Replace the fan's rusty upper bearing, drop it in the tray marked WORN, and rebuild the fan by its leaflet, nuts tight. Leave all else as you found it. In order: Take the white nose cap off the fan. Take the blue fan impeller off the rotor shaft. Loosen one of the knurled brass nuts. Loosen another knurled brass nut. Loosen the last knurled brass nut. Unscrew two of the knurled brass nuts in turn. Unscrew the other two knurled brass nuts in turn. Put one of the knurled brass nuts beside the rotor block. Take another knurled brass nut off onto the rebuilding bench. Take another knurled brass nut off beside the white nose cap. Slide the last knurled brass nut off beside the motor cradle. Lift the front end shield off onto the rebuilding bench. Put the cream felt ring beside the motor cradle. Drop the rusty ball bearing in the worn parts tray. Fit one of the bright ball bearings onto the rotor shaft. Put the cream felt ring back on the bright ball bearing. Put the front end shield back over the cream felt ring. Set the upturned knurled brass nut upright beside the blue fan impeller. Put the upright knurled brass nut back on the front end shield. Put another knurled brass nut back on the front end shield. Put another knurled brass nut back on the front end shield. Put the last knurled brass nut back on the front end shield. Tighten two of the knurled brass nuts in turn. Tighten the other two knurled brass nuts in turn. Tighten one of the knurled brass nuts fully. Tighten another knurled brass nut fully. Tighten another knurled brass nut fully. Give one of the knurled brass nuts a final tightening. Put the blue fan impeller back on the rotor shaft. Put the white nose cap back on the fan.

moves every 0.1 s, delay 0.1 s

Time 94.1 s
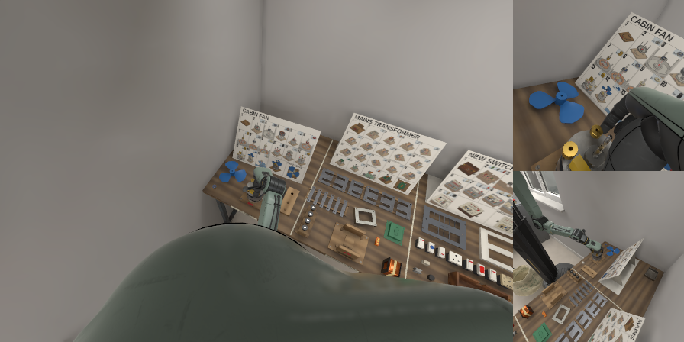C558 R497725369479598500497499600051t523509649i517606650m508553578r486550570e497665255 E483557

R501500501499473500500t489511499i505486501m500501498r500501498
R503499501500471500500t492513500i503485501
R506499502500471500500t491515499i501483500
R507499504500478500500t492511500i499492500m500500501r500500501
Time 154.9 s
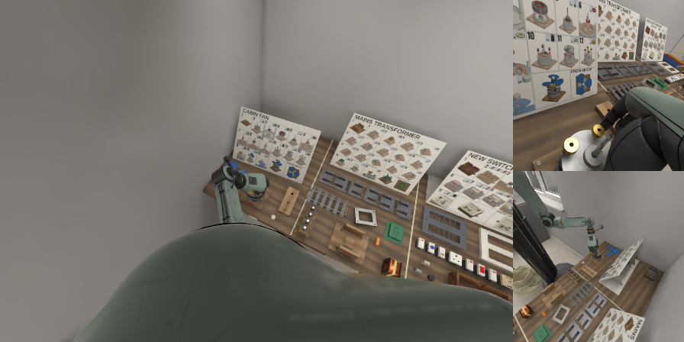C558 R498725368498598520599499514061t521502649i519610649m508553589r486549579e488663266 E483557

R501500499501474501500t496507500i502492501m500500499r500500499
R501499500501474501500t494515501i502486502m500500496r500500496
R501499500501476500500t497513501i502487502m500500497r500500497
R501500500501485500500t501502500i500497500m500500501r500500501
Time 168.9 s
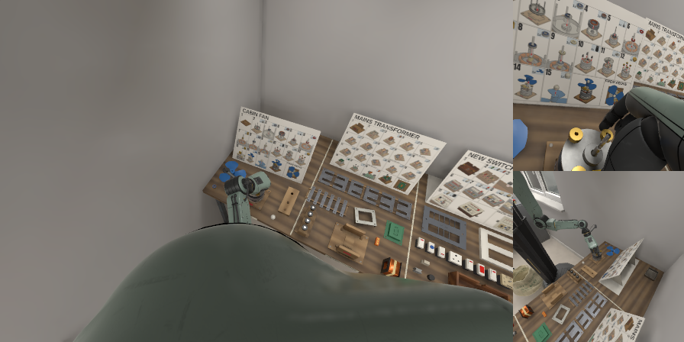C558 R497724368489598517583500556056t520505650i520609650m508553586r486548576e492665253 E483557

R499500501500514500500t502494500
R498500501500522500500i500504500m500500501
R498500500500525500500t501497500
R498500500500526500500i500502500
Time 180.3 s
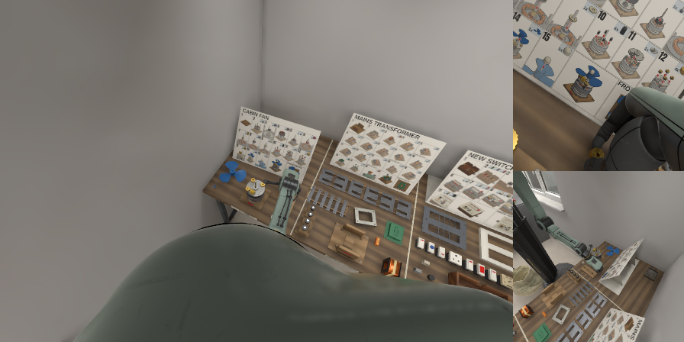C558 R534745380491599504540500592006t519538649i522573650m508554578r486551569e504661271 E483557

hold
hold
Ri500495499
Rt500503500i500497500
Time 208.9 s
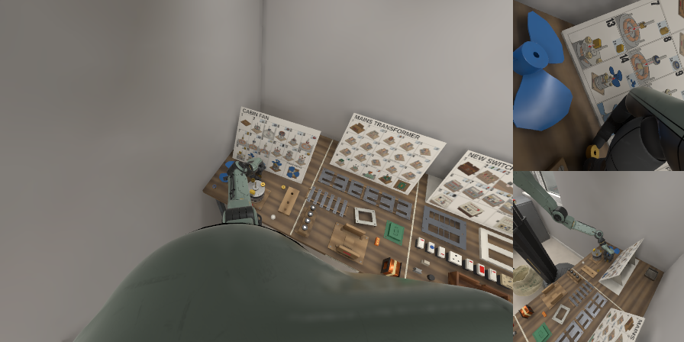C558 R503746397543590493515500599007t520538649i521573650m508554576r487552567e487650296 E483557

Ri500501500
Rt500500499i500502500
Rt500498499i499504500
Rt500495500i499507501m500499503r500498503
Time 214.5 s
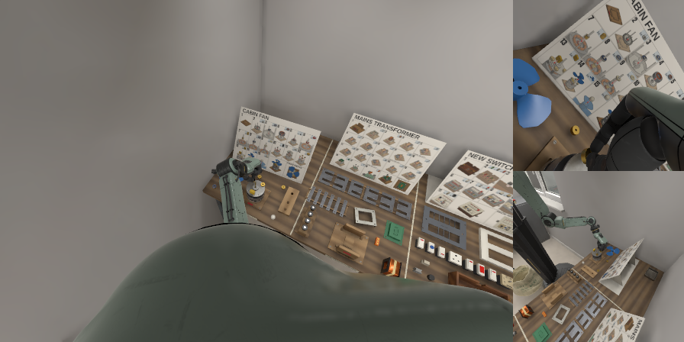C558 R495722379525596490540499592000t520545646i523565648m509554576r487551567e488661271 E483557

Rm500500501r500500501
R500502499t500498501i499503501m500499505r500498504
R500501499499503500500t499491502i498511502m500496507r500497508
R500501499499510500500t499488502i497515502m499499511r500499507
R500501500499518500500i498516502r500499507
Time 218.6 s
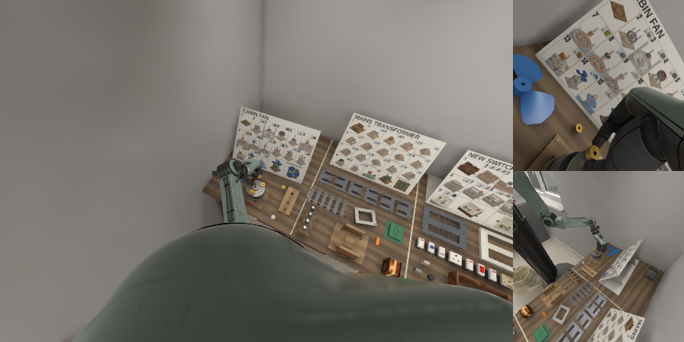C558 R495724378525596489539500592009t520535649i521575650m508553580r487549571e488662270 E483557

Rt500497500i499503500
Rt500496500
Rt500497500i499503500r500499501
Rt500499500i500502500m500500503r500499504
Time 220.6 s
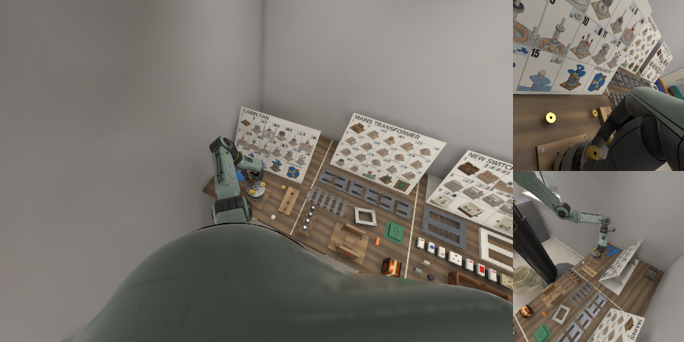C558 R495724378506596473598500521009t520536649i521574651m508552590r487548580e480645302 E483557

R500500500500498500500t501515496i502488496
R500500500500487500500i502488497m500500496r500500496
R499500500500475500500m500500496r500500497
R499499499500469500500m500500496r500500497
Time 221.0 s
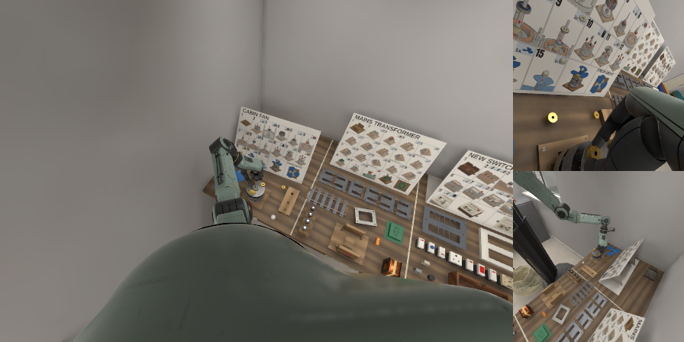C558 R495724378508596473596500529006t519537648i521573650m508552586r487548576e481647299 E483557

R499500499500468500500m500500496r500500497
R499500500501469500500m500500496r500501497
R499500500501469500500
R499500499501468501500m500500496r500501497
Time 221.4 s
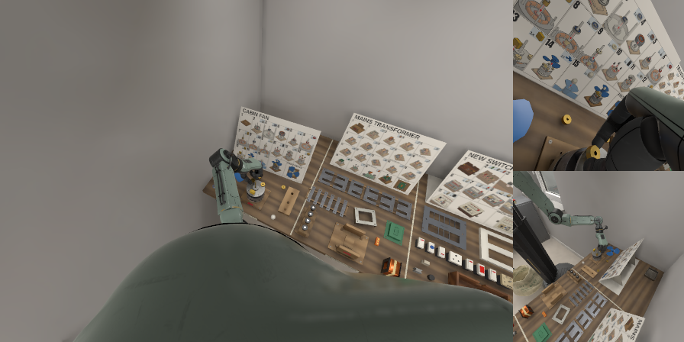C558 R495724378519596480572500569006t520538648i521573650m508552581r487549572e484657283 E483557

R499500499500471501500t501510497i501491497m500500498
R500500499500482500500t501503499i501497499m500500501r500499500
Rt501499500i500500499r500499502
Rt500499500i500501500
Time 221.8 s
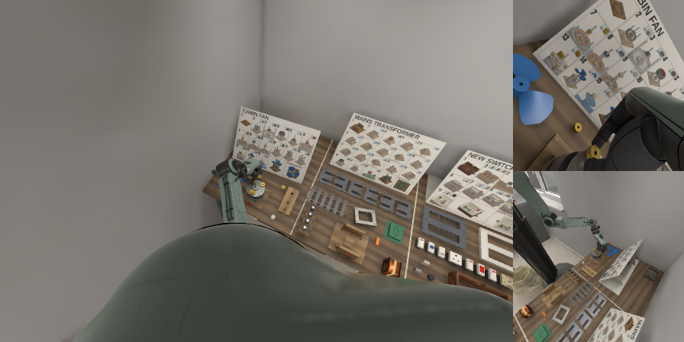C558 R494724378526596488540500592006t520538648i521573650m509552578r487549569e488661271 E483557

Rt500499500
Rt500499500i500501500
Rt500497500i500502500
Rt500496500i499504500
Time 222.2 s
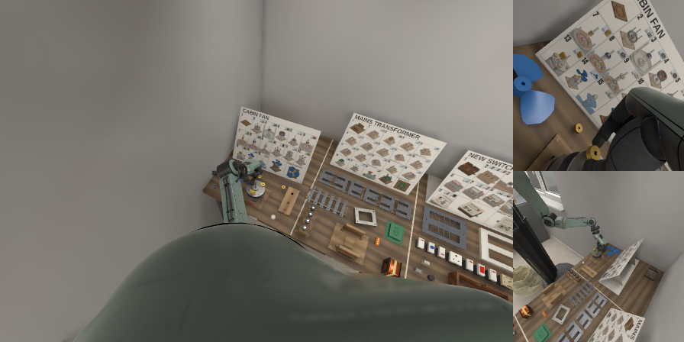C558 R495724378526596489539500592009t520536648i521575650m508552580r487549571e488661270 E483557

Rt500497500m500500501
Rt500499500i499503500m500499504r500500504
R500500500500502500500m500500506r500500506
R501500501500513500500m499500506r500500506
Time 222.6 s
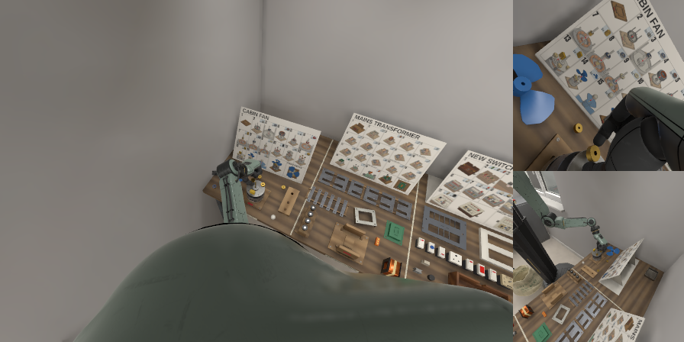C558 R495724378526596489539500592014t520532648i520579650m509552581r487549572e488661271 E483557

R501500501500525500500m499501505r500500504
R500500502500530500500r500500503
R501500502500531500500m500500503
R501500501500532500500m500500502
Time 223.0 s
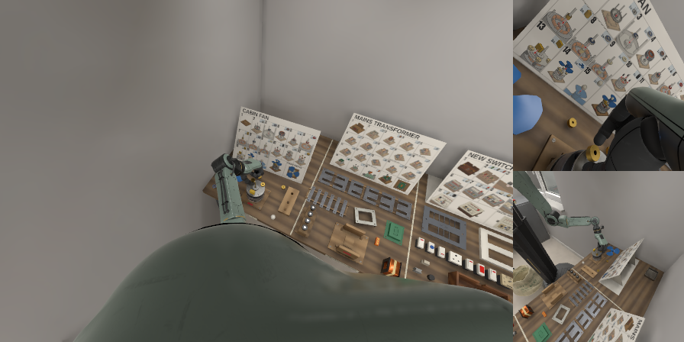C558 R495724378520596482566500575015t520532649i520580650m508552588r487548579e485658279 E483557

R501499500499532500500
R501499500499531500500
R502499500499529499500t499501500i500498500
R501499500499518499500t500504500i501495500
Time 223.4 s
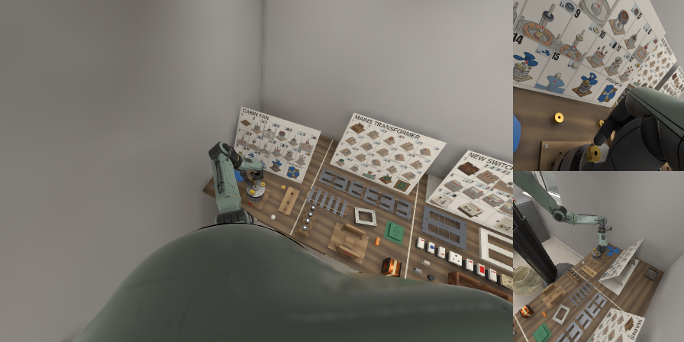C558 R495724378509596475593500536015t520532649i520580650m508552590r487548580e481649296 E483557

Ri501495500
Rt500504500i501494500
Rt500504500i500495500
Ri500495500
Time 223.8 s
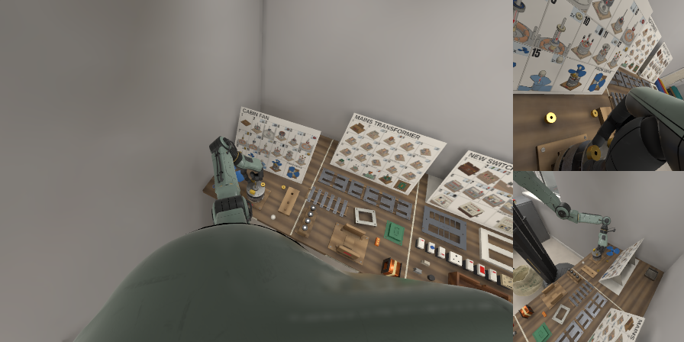C558 R495724378506596473598500521009t520536649i521575650m508552590r487548580e480645302 E483557

Ri500497499
Rt500507498i501492497m500500497r500500497
Rt501512496i502488496m500499496r500500496
Rt501513496
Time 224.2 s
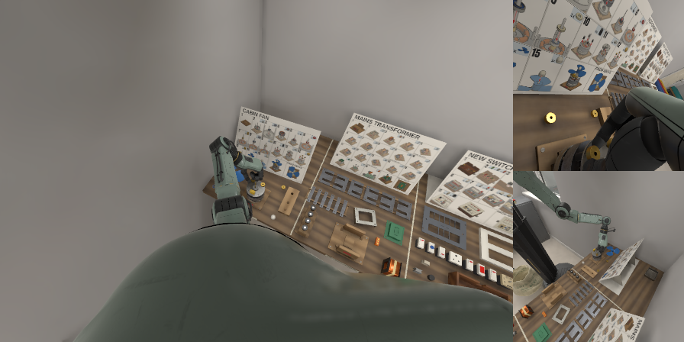C558 R495724378506596473598500521007t520536649i521573650m508552589r487549579e480645302 E483557

R500500500500498500500t501514496i502488496m500500496r500500497
R499500500500487500500t501513497i502487496m500500496r500500497
R499500500500475500500m500500496r500500497
R499500499501470500500m500500496r500500497
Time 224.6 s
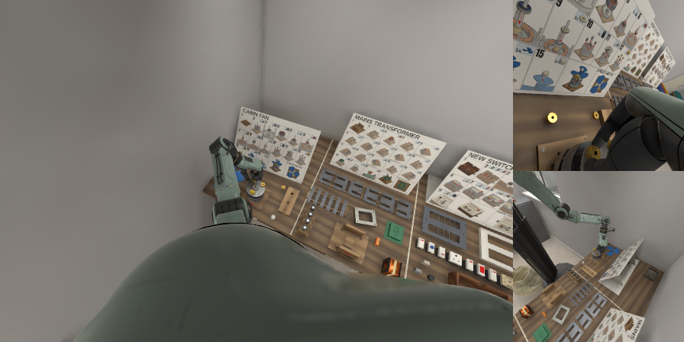C558 R495724378508596473596500529006t519537648i521572650m508552584r487549575e481647299 E483557

R499500499501469500500m500500496r500501497
R499500499500468500500
R499501499500468501500m500500497r500501497
R499501499501469501500
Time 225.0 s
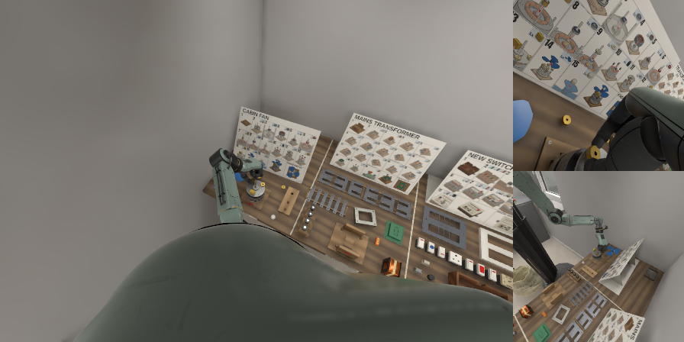C558 R495724378520596480572500570006t519537649i521572650m508552579r487549571e484657283 E483557

R499500499501471500500t501510497i501491497m500501498
R500500499501482500500t500503499i500497499m500500501r500500501
Rt500499500i500501500
hold
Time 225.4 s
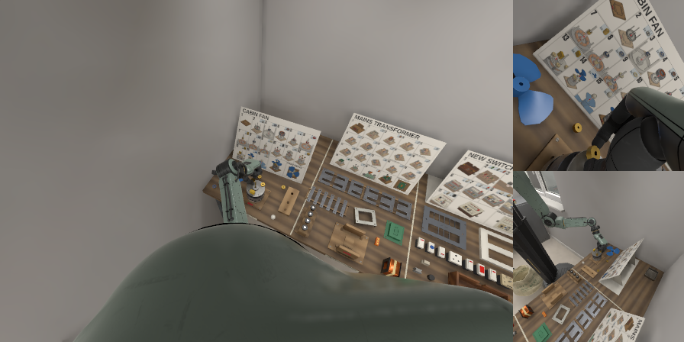C558 R495724378526596489540500592007t519537649i521573650m508553577r487550569e488661271 E483557

R500500500500500500500t500499500i500501500
Rt500499500
Rt500497500i499503500
Rt500496500i499506500m500500503r500499503
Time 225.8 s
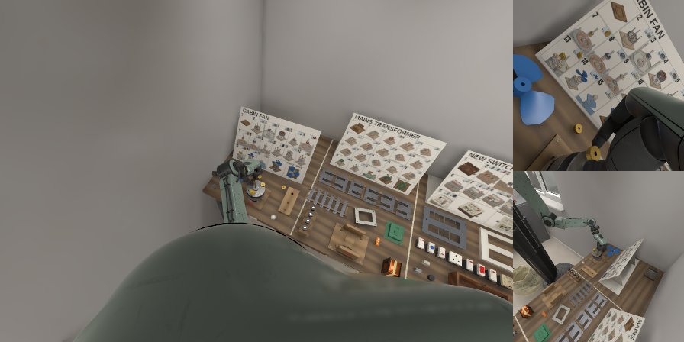C558 R495724378526596489539500592009t519535649i521574650m508552579r487550570e489662270 E483557

Ri499505500m500501505r500499506
Rt500498500m500500505r500499507
R500500500500502500500r500500506
R500500500500513500500m500500503r500500504
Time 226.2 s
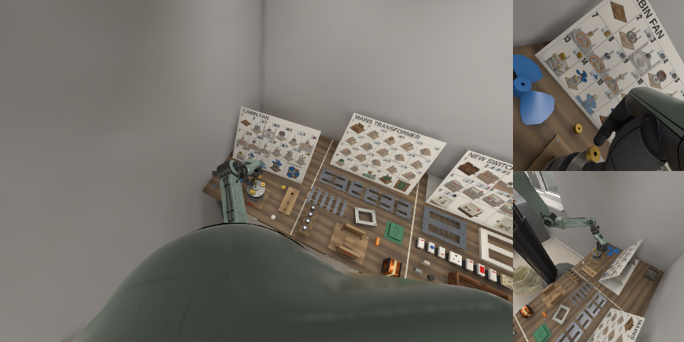C558 R495724378525596489539500592015t519532649i520580650m508553583r487549575e488662270 E483557

R501500501500525500500m500500503
R501500502500530500500
R501500502499532500500t500501500m500500503
R501500501499532500500m500500503
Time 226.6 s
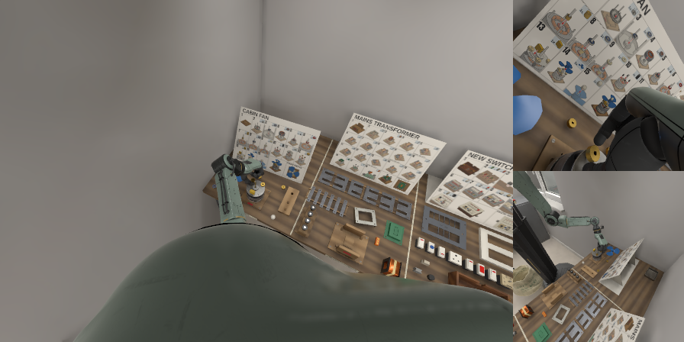C558 R495724378520596483566500576015t519532649i520580650m508552586r487549579e485658279 E483557

R501499501500531500500
R501499500500531500500
R501499500499529500500t500502500i500497500
R501499501499518499500t500505500i501494500
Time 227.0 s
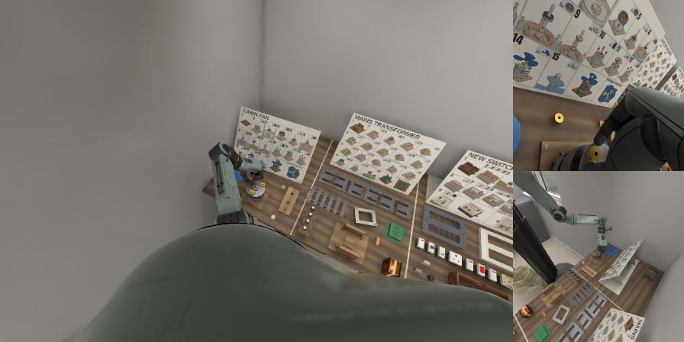C558 R495724378510596475593500536014t519533649i520580650m508552589r487549579e481650295 E483557

hold
Rt500504500i501494500
Rt500499500i500494500
Rt500501500i500499500
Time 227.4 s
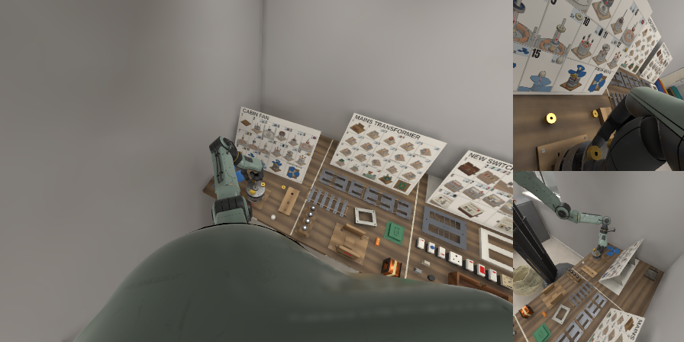C558 R495724378506596473598499521008t519536649i521574650m508552589r487549579e480645302 E483557

Rt500506498i500495498m500500499
Rt501512497i502492497m500500497r500500497
R500500500500498501500t501515496i502488496m500500496
R499500499500487501500m500500496r500500496
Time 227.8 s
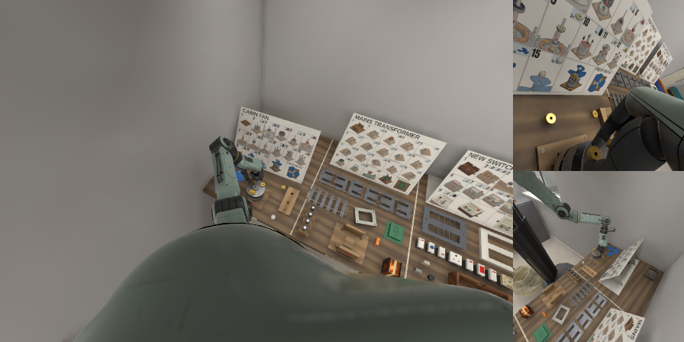C558 R495724378506596473598500521007t519536649i521573650m508552588r487549579e480645302 E483557

R499500499500475500500m500500496r500500497
R499500499500470500500i502488496m500500496r500500497
R498500499500469500500m500500496r500500497
R498500499501469500500m500500496r500501497
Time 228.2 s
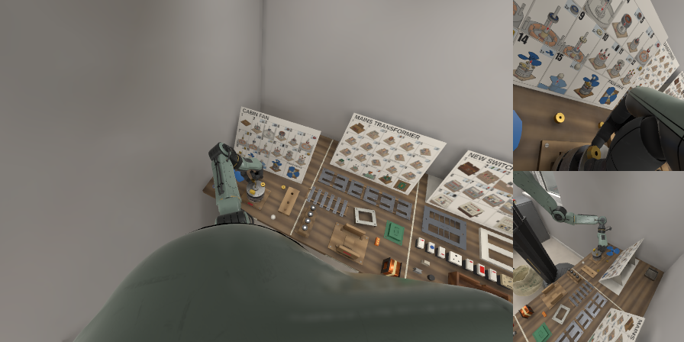C558 R495724378513596476586501550006t519537648i521572650m508552583r487549574e482652291 E483557

R499500499501468500500
R499501498501468500500m500500496r500501497
R499500498501471500500t502510497i501491497m500500498
R500500499500482500500t500503499i500497499m500500501r500499500
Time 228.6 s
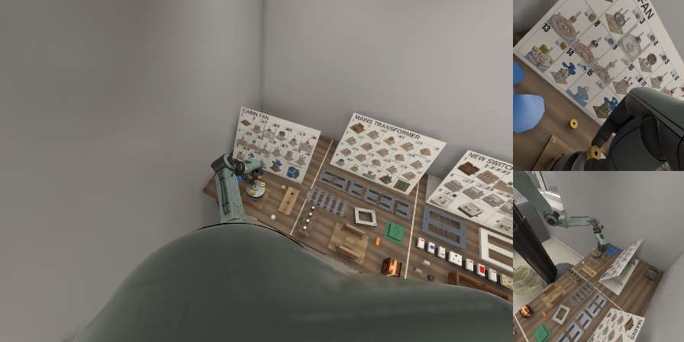C558 R495724378523596485553500585006t519537648i522572650m508552579r487550571e487660275 E483557

Rt500499500i500499500r500499502
Ri501500500
Rt499499500i500501500
Rt500499500
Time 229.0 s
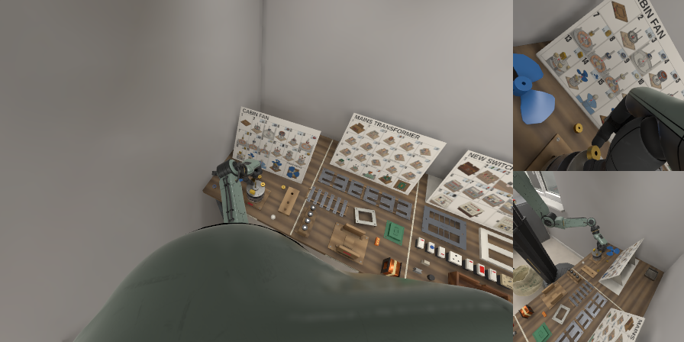C558 R495724378526596489539500592008t519536649i521574650m508552579r487549572e488661270 E483557

Rt500497500i499503500
Rt500496500i499504500
Rt500497500
Rm500500501r500500501
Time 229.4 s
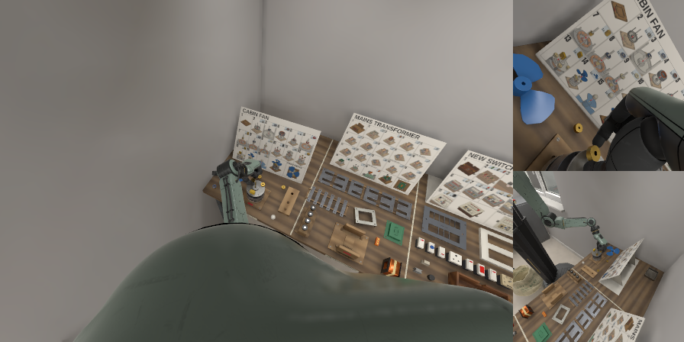C558 R495724378526596489539500592012t519534649i521576650m508552580r487549572e488661271 E483557

R500500500500502500500
R501500500500513500500
R501500501500525500500
R500500502500530500500m500500502r500500501
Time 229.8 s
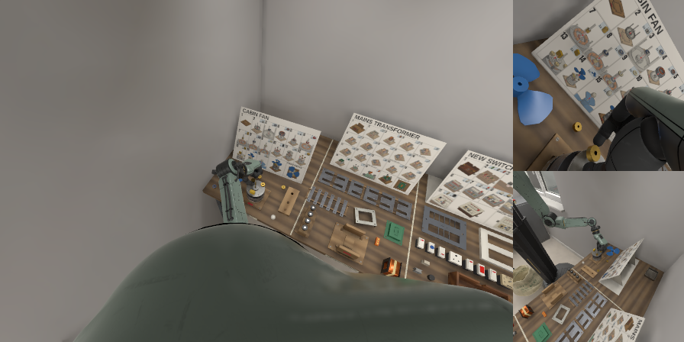C558 R495724378524596487547500588014t519532648i521579650m509552580r487549573e488661273 E483557

R501500502500532500500t500501500i500501500m500501504r500500504
R501499501500532500500m499501505r500500505
R501498501500529500500m499501504r500500505
R501499500499518499500
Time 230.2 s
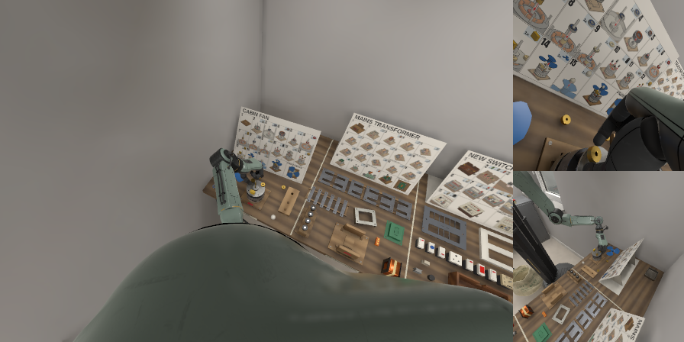C558 R495724378515596478582500557015t519533649i521579650m508553584r487549576e483655287 E483557

Rm500500503
Rr500500501
R500499500500500500500
R500499500500502500500m500500502
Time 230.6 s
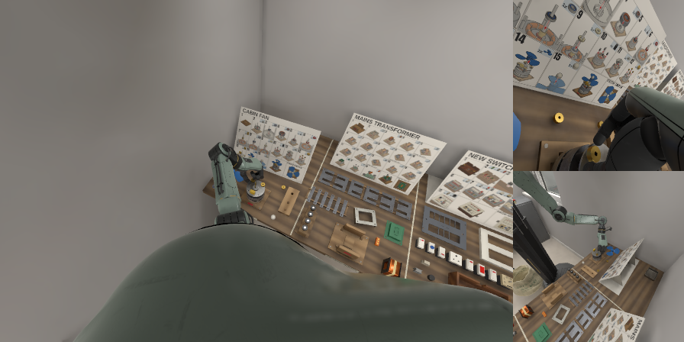C558 R495724378512596475590500544015t519533649i521580650m508553588r487549579e482651293 E483557

R500500500500513500500
R501500500500523500500t500501500i500497500
R501500501500517500500t500505500i500494500
hold
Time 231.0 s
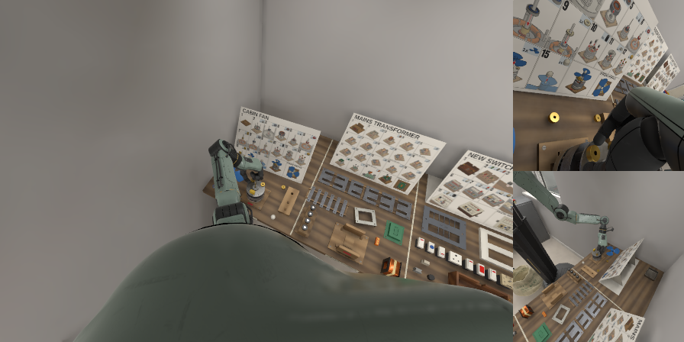C558 R495724378508596474596500526014t519533649i521579650m508553589r487549579e481647300 E483557

R500499499500501500500t500504500i500494500
Rt500499500i500494500
Rt500502499i500497499
Rt501507498i501493497m500499498r500500499
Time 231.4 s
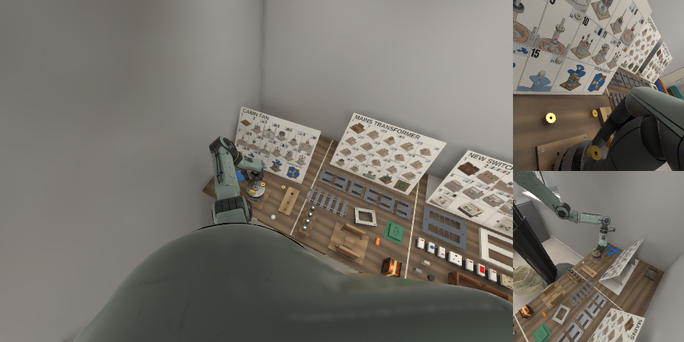C558 R495724378506596474598500521009t519536649i521574651m508553589r487549579e480645302 E483557

Rt501513497i502490496m500500496r500500496
R500500500500498500500t501514496i502488496
R499500500500487500500i502489497m500500496r500500496
R499500500500476500500m500500496r500500497
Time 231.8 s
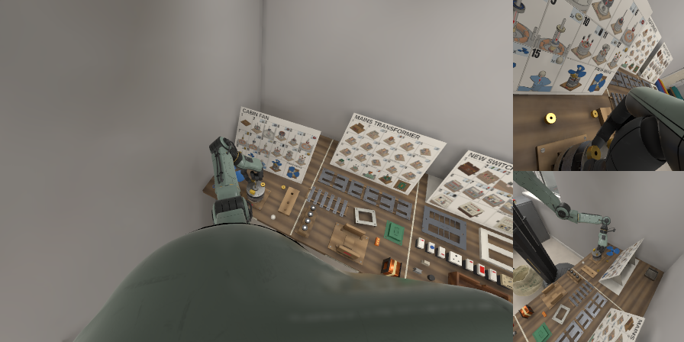C558 R495724378506596473598500522007t519537648i521572650m508553586r487549576e481645301 E483557

R499500499500472500500r500500497
R499500499500471500500t503512497m500500496r500500497
R499500499500470500500m500500496r500501497
R499501499500470501500
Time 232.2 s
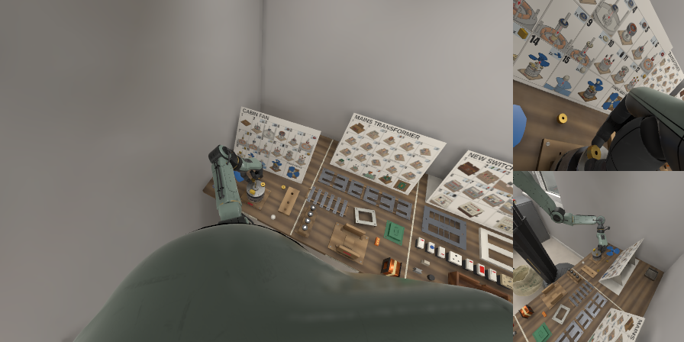C558 R495724378516596477581500559006t519538648i522573650m508553582r487549573e483654287 E483557

R499501499501471501500m500500497r500501497
R499500499501473500500m500500497r500501497
R500499499501483500500
R500498500
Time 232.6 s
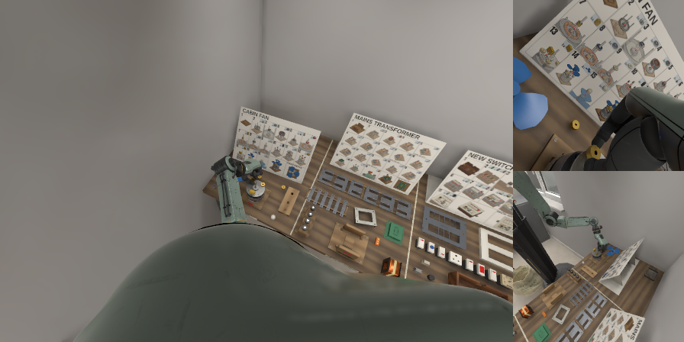C558 R495724378525596486548500588006t519538648i522573650m508553578r487550569e487661273 E483557

R500498500m500501499r500501499
R500498500
hold
hold
